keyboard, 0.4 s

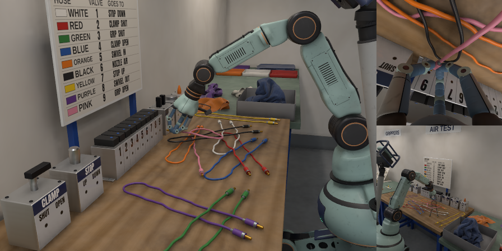R -57 405 1224, -44 89 14, -31 0 -95, 5, tips 0 -17 144, 4 5 145, -5 4 145. Base. Camera 461, 0 30 95, 100 1 0

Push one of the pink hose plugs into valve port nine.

> a1 f3 w2 z7 thumb 0 -8 7 index 8 4 12 middle -9 5 12
